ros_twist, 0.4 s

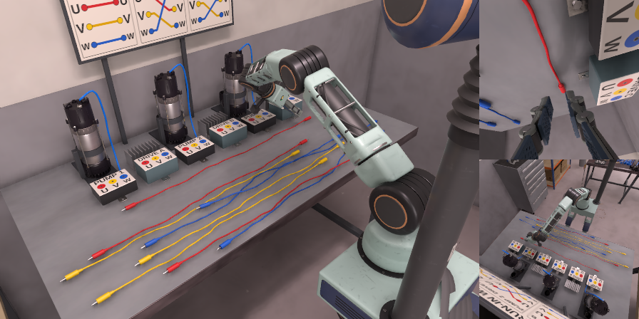R 648 -337 74, -2 -73 -68, 100 -3 1, 24. Base. Camera -204 596 715, 65 -51 -56, -63 -77 -4

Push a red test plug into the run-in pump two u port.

twist: {linear: {x: 0.014, y: -0.035, z: -0.023}, angular: {x: -0.04, y: 0.03, z: 0.06}}
gripper: {position: 0.024}
cmd_vel: {linear: {x: 0.000, y: 0.000}, angular: {z: 0.000}}
